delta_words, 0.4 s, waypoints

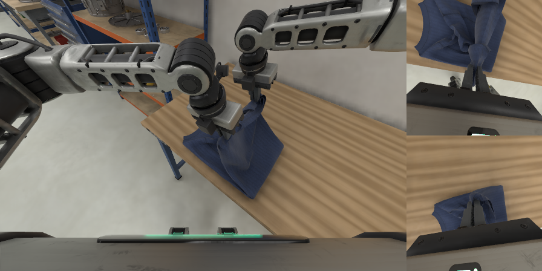R 177 311 385, 34 93 12, 77 -20 -61, 4. L 58 305 226, 35 93 12, 77 -21 -61, 8. Base. Head 0 54. Camera 1314, 0 81 58, 100 0 0

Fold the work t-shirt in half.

R right 36 near 22 cw 4 close 4 L right 25 near 13 cw 4 close 2 B509500536
